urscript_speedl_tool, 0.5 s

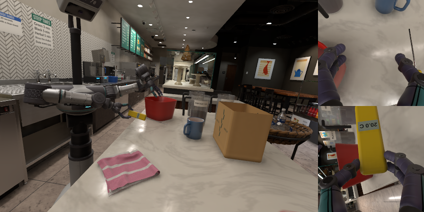R -134 218 744, 85 38 37, -28 91 -29, 26, tips 0 -16 95, 8 20 97, -8 21 96. L 6 127 827, 61 75 -25, -38 0 -93, 59, tips 0 35 96, 8 -35 97, -8 -35 97. Camera 1176, 2 22 97, 100 -8 0

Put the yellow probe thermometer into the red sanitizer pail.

speedl(in_tool([0.000, -0.015, -0.010, 0.30, -0.01, 0.57]), a=5) # right
rq_move(222) # right
set_thumb([0.000, 0.000, 0.000]) # right
set_index([0.000, 0.000, 0.000]) # right
set_middle([0.000, 0.000, 0.000]) # right
speedl(in_tool([0.000, 0.000, 0.000, 0.00, 0.00, 0.00]), a=5) # left
rq_move(73) # left
set_thumb([0.000, 0.000, 0.000]) # left
set_index([0.000, 0.000, 0.000]) # left
set_middle([0.000, 0.000, 0.000]) # left
